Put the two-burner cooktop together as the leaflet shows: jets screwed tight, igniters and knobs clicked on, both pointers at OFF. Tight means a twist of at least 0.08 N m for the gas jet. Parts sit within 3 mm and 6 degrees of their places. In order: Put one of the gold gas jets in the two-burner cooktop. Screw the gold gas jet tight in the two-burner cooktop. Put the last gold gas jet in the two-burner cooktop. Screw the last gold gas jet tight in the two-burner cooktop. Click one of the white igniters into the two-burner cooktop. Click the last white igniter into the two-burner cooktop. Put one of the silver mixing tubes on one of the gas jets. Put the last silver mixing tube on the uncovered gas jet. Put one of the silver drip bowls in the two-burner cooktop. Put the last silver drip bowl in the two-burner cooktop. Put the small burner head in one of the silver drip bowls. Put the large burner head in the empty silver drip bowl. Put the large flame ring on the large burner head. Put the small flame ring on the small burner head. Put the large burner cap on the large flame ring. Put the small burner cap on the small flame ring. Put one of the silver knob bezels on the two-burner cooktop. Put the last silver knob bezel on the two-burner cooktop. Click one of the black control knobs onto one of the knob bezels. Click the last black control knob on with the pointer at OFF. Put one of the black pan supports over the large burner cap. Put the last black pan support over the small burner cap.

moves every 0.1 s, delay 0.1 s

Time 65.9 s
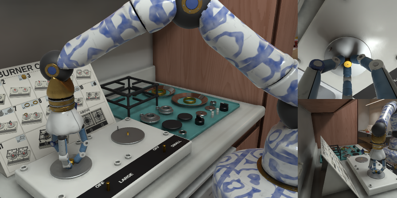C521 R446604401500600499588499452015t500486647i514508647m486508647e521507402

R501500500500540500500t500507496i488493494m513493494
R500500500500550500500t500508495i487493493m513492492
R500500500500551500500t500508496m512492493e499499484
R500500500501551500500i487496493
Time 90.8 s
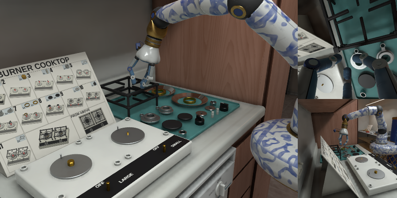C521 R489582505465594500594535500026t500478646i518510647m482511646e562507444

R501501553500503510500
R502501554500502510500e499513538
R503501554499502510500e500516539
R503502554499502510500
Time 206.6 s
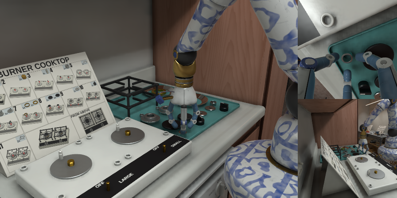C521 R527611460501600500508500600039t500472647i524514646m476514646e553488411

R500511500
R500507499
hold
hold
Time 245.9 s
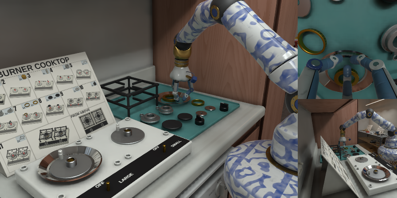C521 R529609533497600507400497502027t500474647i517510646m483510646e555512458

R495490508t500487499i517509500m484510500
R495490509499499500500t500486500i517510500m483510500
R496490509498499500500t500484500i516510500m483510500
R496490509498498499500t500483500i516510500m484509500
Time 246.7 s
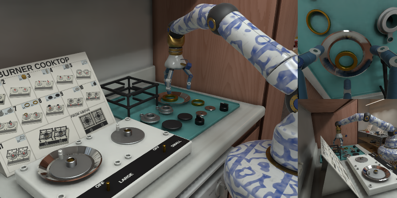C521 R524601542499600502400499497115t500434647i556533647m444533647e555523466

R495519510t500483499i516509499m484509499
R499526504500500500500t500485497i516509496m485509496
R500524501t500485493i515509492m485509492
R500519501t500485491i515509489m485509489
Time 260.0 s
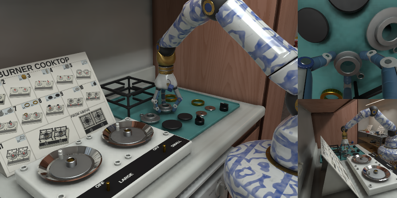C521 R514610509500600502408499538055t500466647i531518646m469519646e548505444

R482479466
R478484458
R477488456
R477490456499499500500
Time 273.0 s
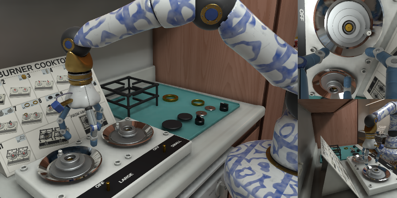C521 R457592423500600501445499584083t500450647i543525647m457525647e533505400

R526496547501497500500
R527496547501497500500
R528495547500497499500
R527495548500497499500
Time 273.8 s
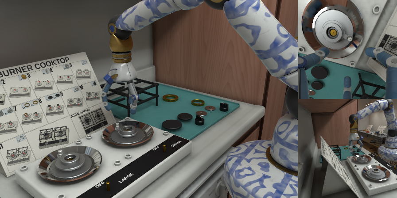C521 R480588464500600501438500578083t500450647i543525647m457525647e541499417

R526497547500497500500
R527496547500497500500
R527496547500496500500
R526496547501496500500
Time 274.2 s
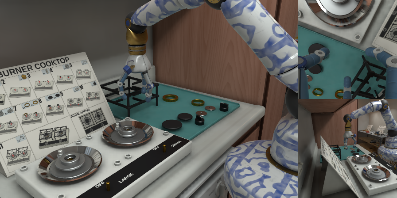C521 R491587485500600501434500575083t500450647i543525647m457525647e544500428

R526497545501497500500
R526497545501497500500
R525497545500497500500
R524496547500498500500
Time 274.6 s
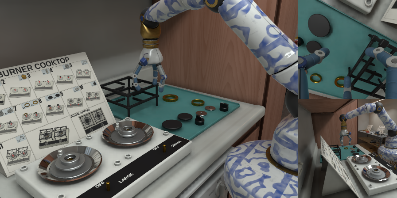C521 R502585505500600501430500571083t500450647i543525647m457525647e546504440

R525497548501498500500
R527498549501498500500
R527499548500498500500
R525502547500498500500
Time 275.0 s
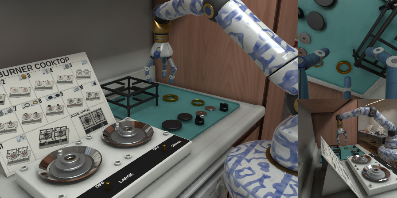C521 R513584526501600501428500569083t500450647i543525647m457525647e550514455

R521514544501498500500
R516526539
R509535529
R502540519
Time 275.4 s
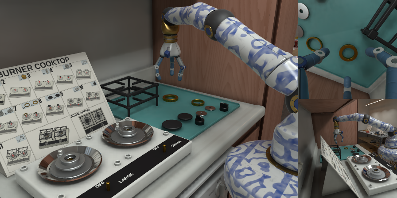C521 R522592544501600501426500568083t500450647i543525647m457525647e555532470

R498539510
R498535506
R499527504
R499519503
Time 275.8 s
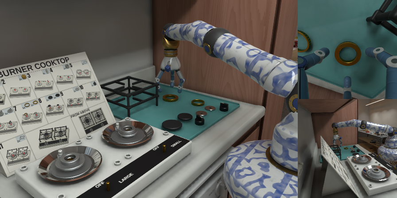C521 R522608548501600501426500567083t500450647i543525647m457525647e554542474

R499510501
hold
hold
hold
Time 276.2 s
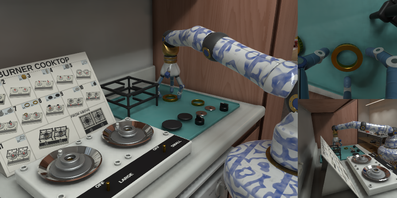C521 R521612549501600501426500568083t500450647i543525647m457525647e554543474

hold
hold
R500504500
R501508500
R501508500
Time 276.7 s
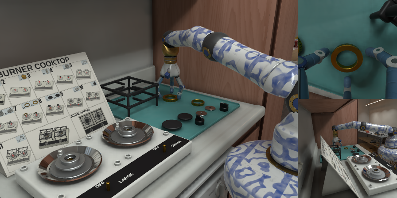C521 R521613549501600501426500568083t500450647i543525647m457525647e554543474

R500506499
R500503499
hold
hold
Rt500505500i496498500m504497500
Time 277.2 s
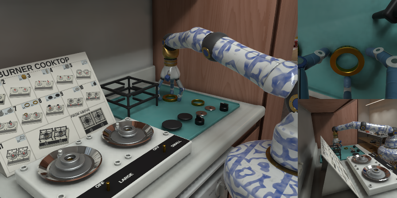C521 R522615549501600501426500568083t500450647i543525647m457525647e554543474

R500500500
Rt500505500i496498500m504497500
Rt500505500i496498500m504498500
Rt500505500i496498500m504498500
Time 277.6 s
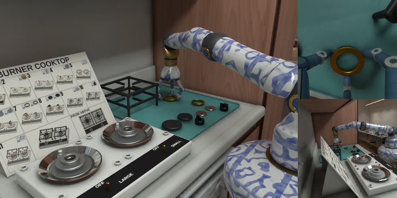C521 R522615549501600501426500568073t500456647i539522647m461522647e554543474

Rt500505500i496498500m504498500
Rt500499500i496497500m499500500
Rt500503499i497498499m504498499
Rt500507498i493496498m509495498
Ri493496498
Rt500507499i493496499
Rm508495499
hold
R500499500
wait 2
R500494500
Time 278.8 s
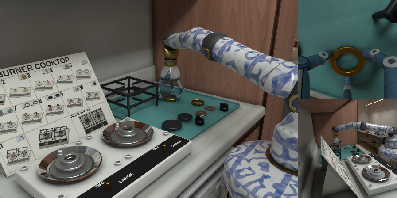C521 R522615549501600501426500568069t500458646i537521646m463522646e554543474

R500488499
R500478497
R500468495
R501456493
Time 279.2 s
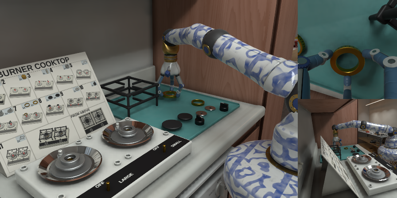C521 R521606548500600501426499568069t500458647i537521647m463522647e554538472

R501451490
R495455479e493465480
R487463467
R479477458
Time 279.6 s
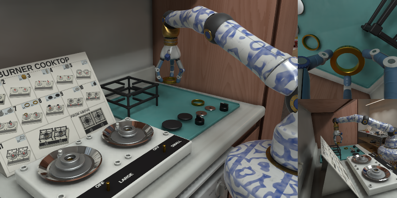C521 R519588539500600502426499568069t500458647i537521647m463522647e552522463

R476490453
R475498452
R475500452
R475501453
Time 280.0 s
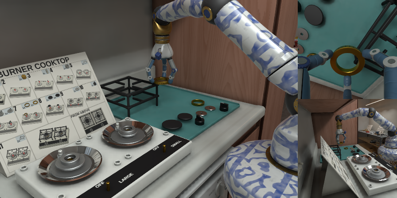C521 R508586519500600502426499568069t500458647i537521647m463522647e547508447

R475502454
R474501453
R473500451i492496499m507494499
R474499451e493490471
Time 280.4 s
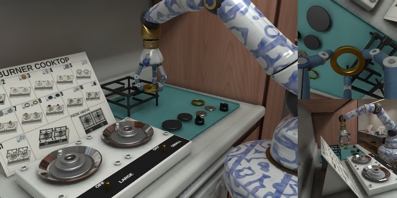C521 R497587498501600502426499568069t500458647i537521647m463522647e545502434

R474499452e493492472
R475500452e495494475
R475501452e496495476
R474502452
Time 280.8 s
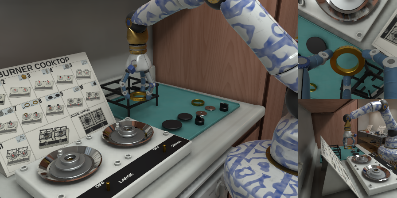C521 R486587477501600502426499568068t500458647i536521647m462521647e542499422

R474501452
R474501453
R474501453i493495498m509495498
R473501452
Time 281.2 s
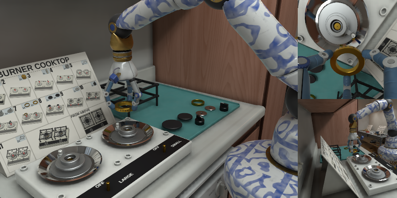C521 R475588456501600502426499568068t500458647i536521647m462521647e540499413

R474501452
R474502452
R474502453
R473502454
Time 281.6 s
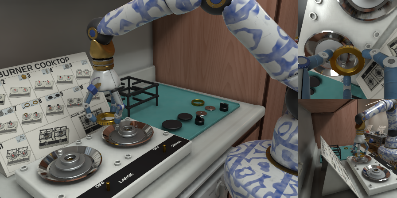C521 R463589435501600502426500568068t500458647i536521647m462521647e535502405

R474501453e487513480
R475500452e487515479
R475501452
R476504455
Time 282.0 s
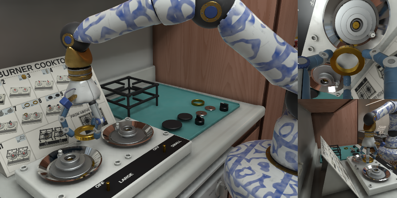C521 R452590414501600502426500568068t500458647i536521647m463521647e529509396

R478507460
R486511475
R494513490
R499508499
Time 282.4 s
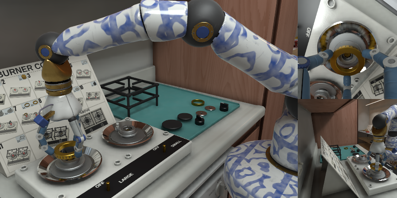C521 R445595402501600502426500568068t500458647i536521647m463521647e525516392

hold
R501500500
hold
hold
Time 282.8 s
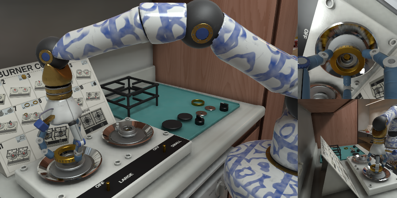C521 R445596402501600501426500568068t500458647i536521647m463521647e525516392

R501502501
R501507501
R501509501
R501508500
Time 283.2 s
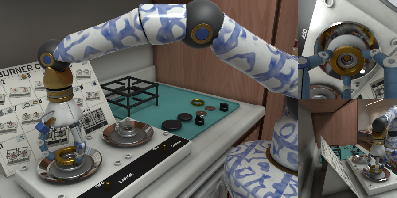C521 R446599403501600501426500568068t500458647i536521647m463521647e525516392

R501504500
R501501500
hold
hold
Rt500503499i496498499m504498499
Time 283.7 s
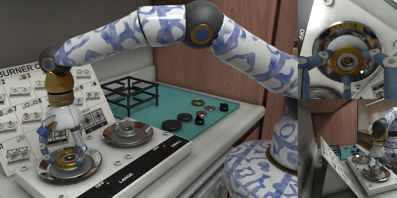C521 R446600402501600501426500568070t500458646i537521646m462522646e524516392

R500499500t500501500i499500500m500499500
R500498500t500499500i501500500m499500500
R500496500t500498500i501501500m499501500
R501487501t500498500i502501500m498501500
R504480504t500501500i499500500m501500500
R514481517500499500500t500507499i492496499m508496499
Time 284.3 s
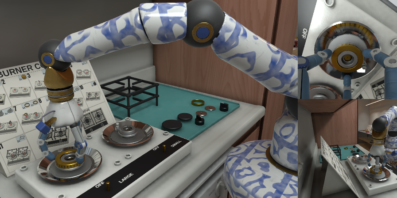C521 R447595403500600501426499568073t500456647i538522647m461522647e526514393

R525486531500498500500t500502500i498499500m502499500
R532493538500497500500t500505499i494496499m506497499
R534500539500496500500t500498500i502501500m499501500
R534503540500496499500
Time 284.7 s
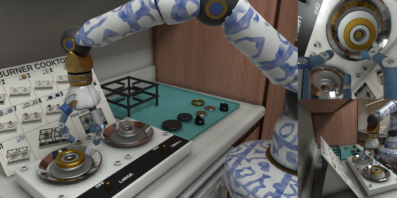C521 R459592418499600501423499564061t500461646i533519646m466520646e535503398

R533504541500495499500t500497501e515485513
R533503542500495499500
R533502542500495499500
R533503541501495499500
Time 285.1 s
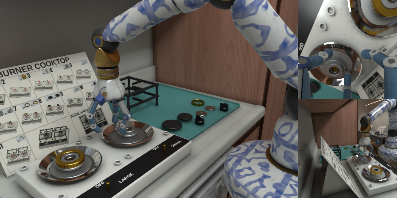C521 R473593436500600501419499558067t500458647i536521646m464521646e542496405

R533504539501494500500
R534503538500494500500
R535502541500494499500
R533503542500494499500
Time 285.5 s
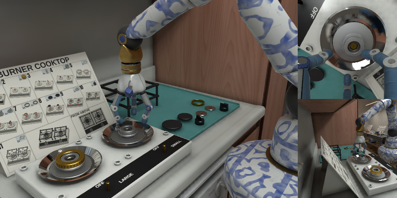C521 R488595454499600501414499551067t500458647i536521646m464521646e548492413

R532504542500494499500
R532504542501494500500
R532503542501494500500
R532503541500494499500e504502517
